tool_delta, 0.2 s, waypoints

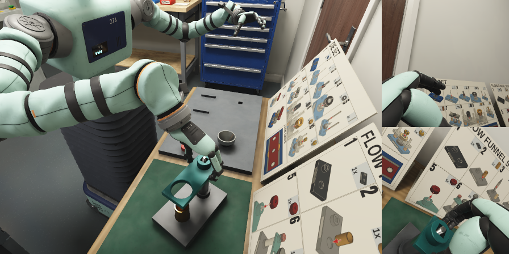R 21 363 311, 3 100 5, 79 0 -62, 49, tips 12 7 105, 17 69 105, 3 69 105. L 208 240 856, -20 39 -90, -83 42 37, 81, tips 13 10 103, 18 -89 104, 3 -89 105. Camera 492, -1 63 77, 100 1 0

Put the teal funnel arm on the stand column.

R499500505500499501485t501521497i500488498m500492498 L500500500
